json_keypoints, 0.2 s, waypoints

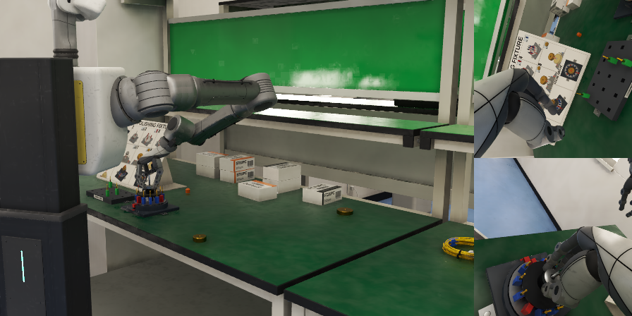R 450 -43 88, -4 -1 -100, -13 99 0, 19, tips 16 32 134, 28 65 135, 5 69 135, -11 46 60. L 558 301 180, 44 26 -86, -64 76 -9, 10, tips 15 -32 134, 17 -70 135, 7 -47 80, -11 -44 71. Base. Camera -1227 -861 515, 94 28 -18, 28 -96 0
{"right": {"points": [454.4, -42.6, 207.7, 452.0, -62.3, 87.8, 447.1, -24.0, 87.8], "thumb": [15.6, 32.3, 133.6], "index": [27.5, 65.3, 135.3], "middle": [4.5, 69.0, 135.3], "ring": [-10.7, 46.5, 60.0]}, "left": {"points": [505.7, 269.5, 283.7, 548.4, 312.5, 179.0, 567.8, 289.2, 181.8], "thumb": [15.4, -31.8, 134.4], "index": [16.5, -69.9, 135.2], "middle": [7.1, -46.9, 79.6], "ring": [-10.6, -43.7, 70.9]}, "base": [0.0, 0.0, 0.000]}

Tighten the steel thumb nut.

{"right": {"points": [455.7, -42.9, 208.0, 451.9, -54.6, 88.0, 451.1, -31.2, 88.1], "thumb": [20.5, 73.2, 113.7], "index": [21.7, 43.3, 125.7], "middle": [5.7, 48.4, 125.1], "ring": [-10.7, 45.6, 60.6]}, "left": {"points": [507.1, 268.9, 283.9, 548.2, 312.7, 178.9, 568.3, 289.1, 181.5], "thumb": [15.7, -31.8, 134.4], "index": [16.4, -70.8, 134.9], "middle": [7.0, -47.3, 78.8], "ring": [-10.6, -43.9, 70.0]}, "base": [0.1, 0.0, -0.001]}
